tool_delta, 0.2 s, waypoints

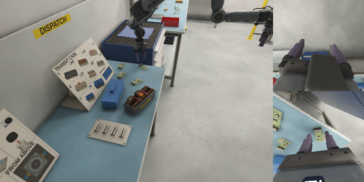R 33 647 1180, 7 99 -12, 88 0 47, 45. L 954 531 1223, 0 100 0, -50 0 -86, 94. Base. Camera 708, 0 64 77, 100 1 0

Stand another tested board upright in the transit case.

R506496519500499500500
